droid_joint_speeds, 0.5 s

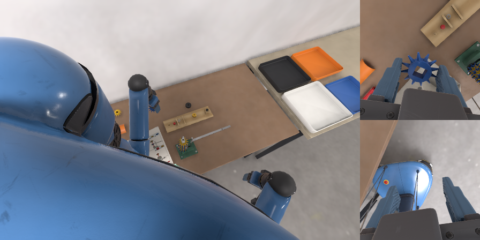R joints 0 -23 131 0 -100 -2, 315 -212 997, 13 1 -99, 5 -100 0, 70. L joints 31 -3 122 5 -111 -31, 382 377 1043, 16 -1 -99, -3 -100 0, 56. Torso joints 842. Base. Camera 84 33 1747, 39 23 -89, 51 -86 0

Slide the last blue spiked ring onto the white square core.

[-0.01, 0.00, 0.00, 0.00, 0.00, 0.01, 0.26, -0.44, 0.01, 0.02, 0.04, -0.03, -0.18, 0.47, 0.000, 0.000, 0.000, 0.000]
